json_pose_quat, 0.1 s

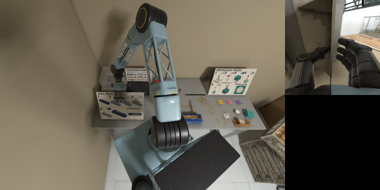R 551 61 205, -43 26 -87, -73 47 50, 24, tips 0 -23 174, 30 25 177, 0 24 177, -30 24 177. Base. Head -32 57. Camera 0 167 1096, 46 -28 -84, -52 -85 0
{"arm": {"position": [0.551, 0.061, 0.205], "rotation": [0.128, 0.465, -0.847, -0.225], "gripper": 0.024, "thumb": [0.000, -0.023, 0.174], "index": [0.030, 0.025, 0.177], "middle": [0.000, 0.024, 0.177], "ring": [-0.030, 0.024, 0.177]}, "base": [0.000, 0.000, 0.000], "head": [-0.551, 1.000]}

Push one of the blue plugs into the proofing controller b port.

{"arm": {"position": [0.550, 0.061, 0.203], "rotation": [0.127, 0.465, -0.847, -0.224], "gripper": 0.030, "thumb": [0.000, -0.028, 0.176], "index": [0.030, 0.025, 0.178], "middle": [0.000, 0.026, 0.178], "ring": [-0.030, 0.026, 0.178]}}
